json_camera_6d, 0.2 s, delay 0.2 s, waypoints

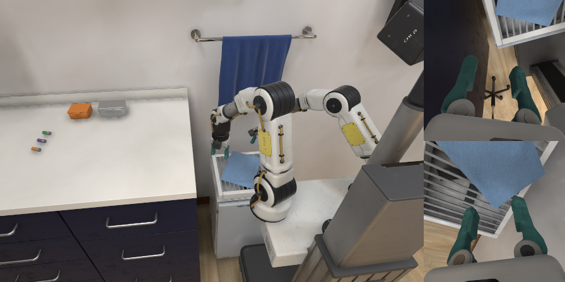R 226 16 1198, -20 74 64, -73 -55 40, 45. L 34 54 1051, -1 77 64, 91 27 -31, 45. Camera 1523, 1 -77 -64
{"right": {"position": [0.226, 0.016, 1.198], "rotation": [-0.652, 0.385, -0.653, -0.731, -0.550, 0.404], "gripper": 0.045}, "left": {"position": [0.034, 0.054, 1.051], "rotation": [0.410, -0.581, 0.703, 0.912, 0.269, -0.310], "gripper": 0.045}}

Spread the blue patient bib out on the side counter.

{"right": {"position": [0.196, 0.026, 1.232], "rotation": [-0.828, 0.175, -0.533, -0.494, -0.677, 0.546], "gripper": 0.039}, "left": {"position": [0.044, 0.052, 1.069], "rotation": [0.567, -0.523, 0.636, 0.823, 0.367, -0.433], "gripper": 0.042}}
